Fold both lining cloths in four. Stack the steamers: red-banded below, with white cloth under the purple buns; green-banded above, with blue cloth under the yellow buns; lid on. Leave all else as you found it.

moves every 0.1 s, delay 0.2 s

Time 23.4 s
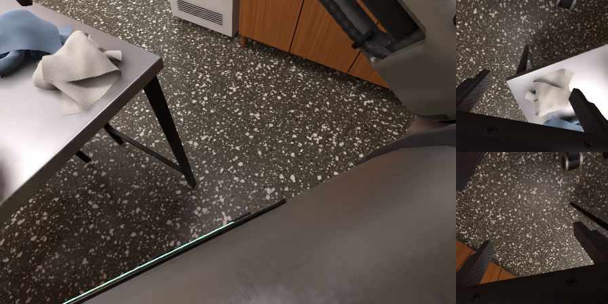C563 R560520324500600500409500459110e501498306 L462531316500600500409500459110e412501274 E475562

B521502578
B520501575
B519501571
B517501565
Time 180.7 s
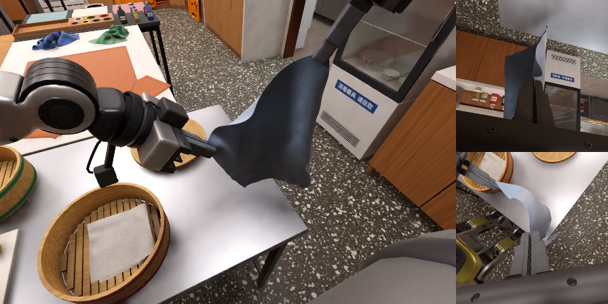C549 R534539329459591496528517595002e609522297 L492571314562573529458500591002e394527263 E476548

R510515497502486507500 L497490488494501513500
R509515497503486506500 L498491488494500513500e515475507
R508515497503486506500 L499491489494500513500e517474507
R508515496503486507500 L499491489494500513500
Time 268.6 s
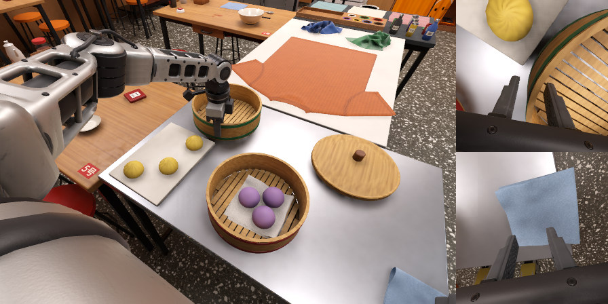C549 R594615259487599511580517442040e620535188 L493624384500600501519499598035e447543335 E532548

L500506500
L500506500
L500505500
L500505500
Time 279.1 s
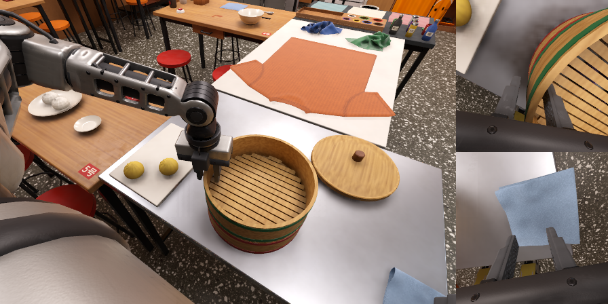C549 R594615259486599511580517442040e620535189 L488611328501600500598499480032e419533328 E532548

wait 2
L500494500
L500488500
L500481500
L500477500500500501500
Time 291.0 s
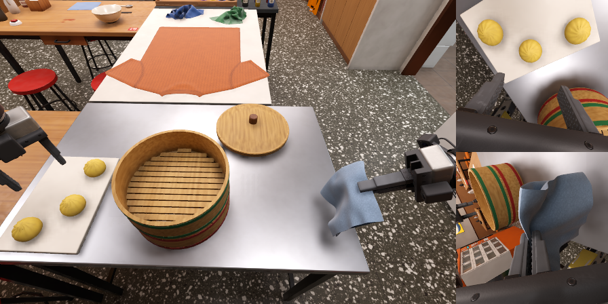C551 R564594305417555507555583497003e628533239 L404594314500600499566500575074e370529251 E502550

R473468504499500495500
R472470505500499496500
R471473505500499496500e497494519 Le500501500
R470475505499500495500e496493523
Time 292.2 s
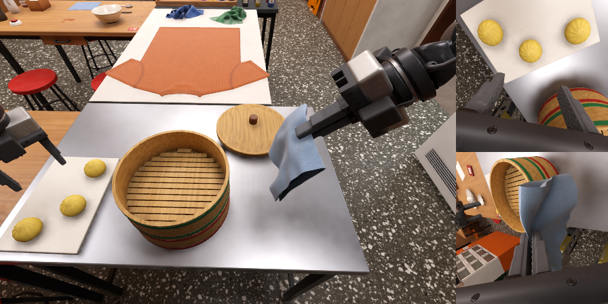C551 R528564311431572504572570497003e622524262 L404594314500600500566500575074e371529250 E502550

hold
hold
hold
hold
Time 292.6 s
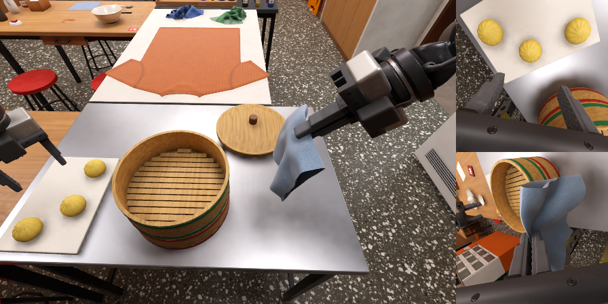C551 R528564311430571504571570497003e622525262 L404594314500600499566500575074e371529251 E502550

R484494502499500497500
R467489505499500495500
R459488506500499494500
R460490505500499494500
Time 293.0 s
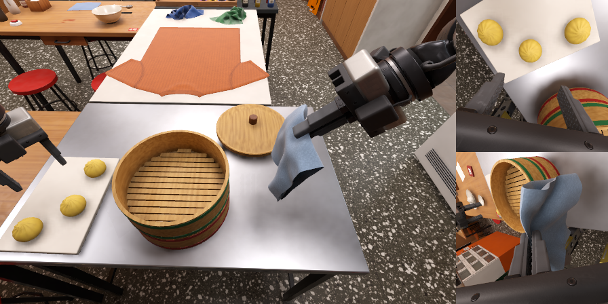C551 R526563312431572504572569497003e620524265 L404594314500600500566500575074e370529251 E502550

R462492505500500494500
R462494505500500495500
R462497505500500495500
R463500505500500494500
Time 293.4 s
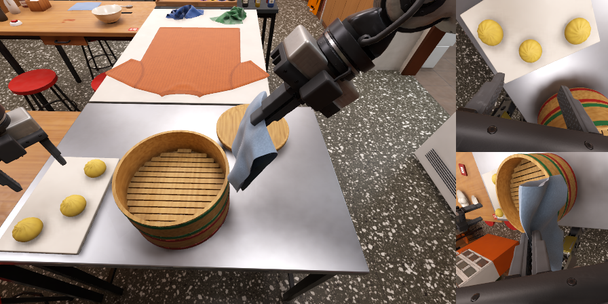C551 R508559314438579503579562497003e607516281 L404594314500600500566500575074e370529251 E502550

R464502504500499493500
R464503504501499493500
R464504504501500493500
R465504504500500493500
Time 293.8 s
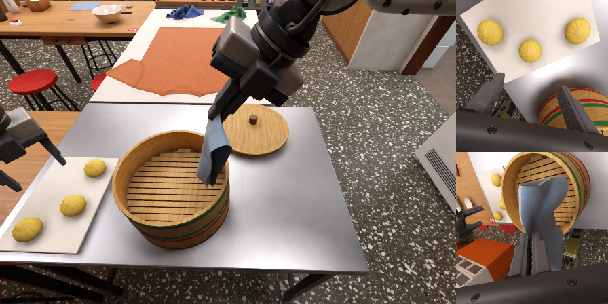C551 R492558316446584502584554498003e590510293 L404594314500600500566500575074e370529251 E502550

R467505503500499493500
R469506502500499494500
R473508502500500494500
R476510501500500493500
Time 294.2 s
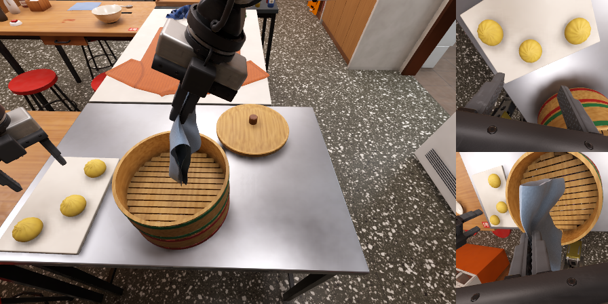C551 R477560318455590501590545498003e571507300 L404594314500600499566500575074e371529251 E502550

R478514500500500493500
R479517500500500493500
R482519500501500493500
R484519500501500493500
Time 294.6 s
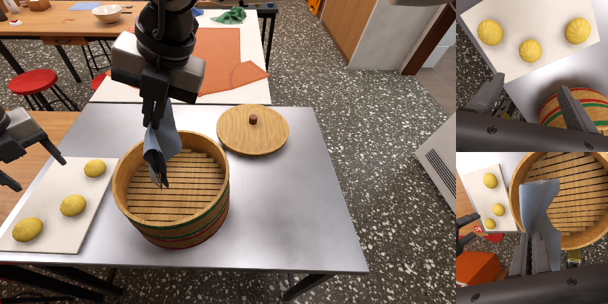C551 R466565319465594501594535499003e555507302 L404594314500600500566500575074e371529251 E502550

R486517500500500494500
R488515501500500495500
R491514501500500495500
R493512500500500495500
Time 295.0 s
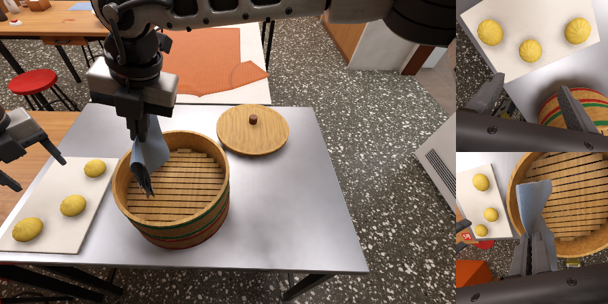C551 R459573319475597501597525499003e542510301 L404594314500600500566500575074e371529251 E502550

R494509499500500496500
R496507500500500497500
hold
hold
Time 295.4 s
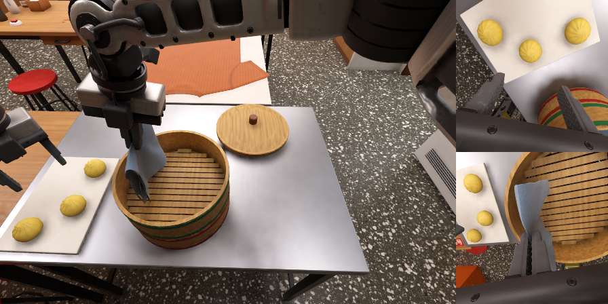C551 R455578319481598501598519499003e534512300 L404594314500600500566500575074e371529251 E502550

hold
hold
hold
hold
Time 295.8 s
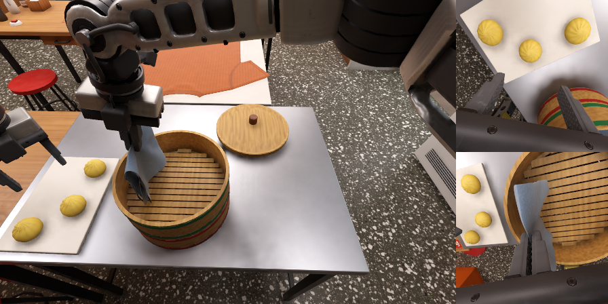C551 R455579319483598501598517499003e533513300 L404594314500600499566500575074e370529251 E502550

hold
hold
hold
hold
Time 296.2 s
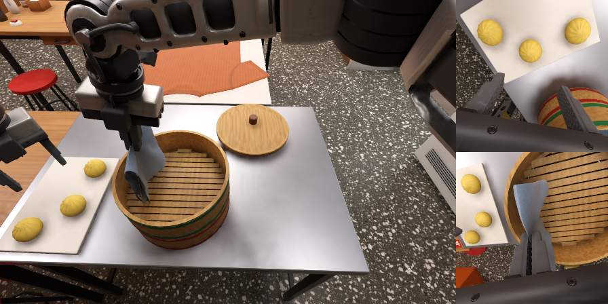C551 R455579319483598501598517499003e533513300 L404594314500600499566500575074e370529251 E502550

hold
hold
hold
hold
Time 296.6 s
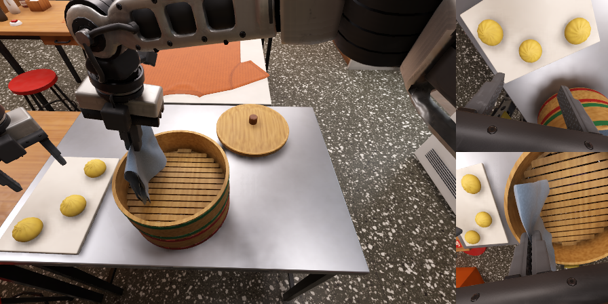C551 R455579319483598501598517499003e533513300 L404594314500600499566500575074e370529251 E502550

R498501500
R496503500
R494505500
R493506500
R494508500
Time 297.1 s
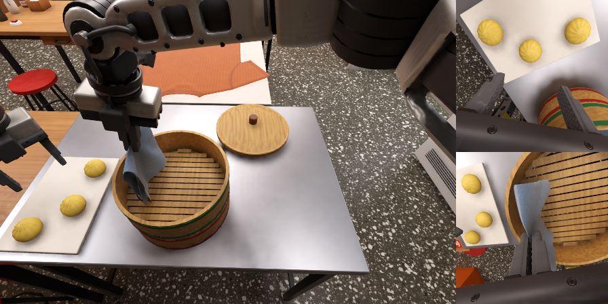C551 R454580319483598500598517499003e532513300 L404594314500600500566500575074e370529251 E502550

R496510501
R498510501
R500510500
R503509500
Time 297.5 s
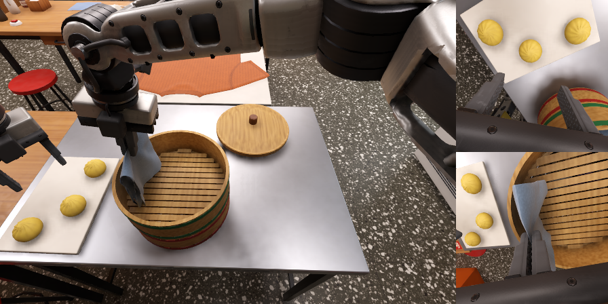C551 R451584319483598500598517499003e529516299 L404594314500600500566500575074e370529251 E502550

R506507499500500501500
R510505500
R514504500500500501500
R516504500500500502500
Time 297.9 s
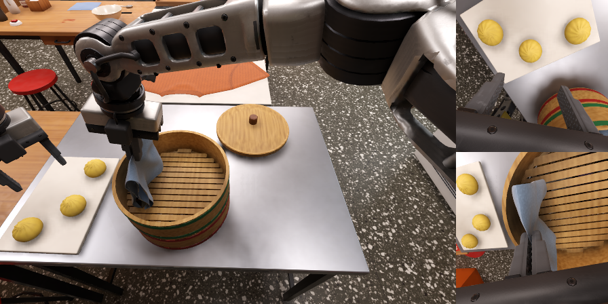C551 R453587319482598501598518499003e530517300 L404594314500600500566500575074e371529251 E502550

R516505500
R515506500500500502500
R514507500500500502500
R513508500500500502500e515499502
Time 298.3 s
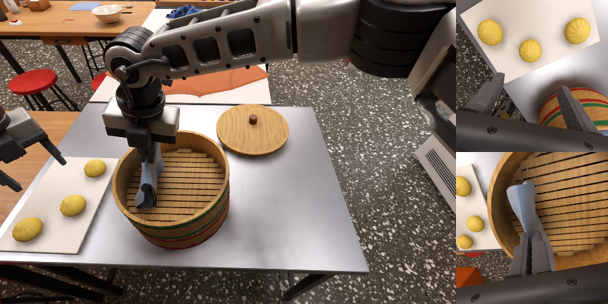C551 R460589319479598501598521499003e538517302 L404594314500600500566500575074e370529251 E502550

R513509499500500503500e515499502
R513509499500500503500
R513510500500500503500
R512511500
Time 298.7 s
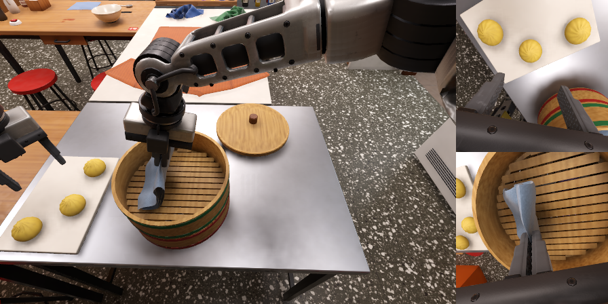C551 R466592319475597501597525499003e545516303 L404593314500600499566500575074e371529250 E502550

R511510500500500502500
R512511500
R512512500500500502500
R511512500
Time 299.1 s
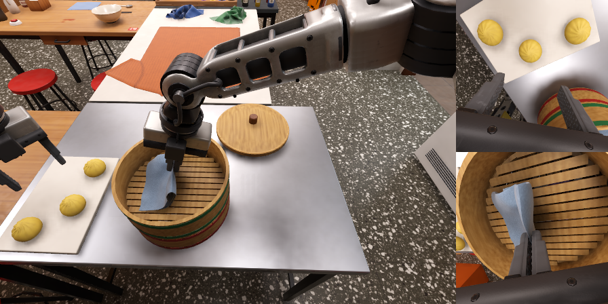C551 R471597319472596501596528499003e551518304 L404594314500600500566500575074e371529250 E502550

R510512500500500501500
R510511500500500501500
R509511499
R509511500
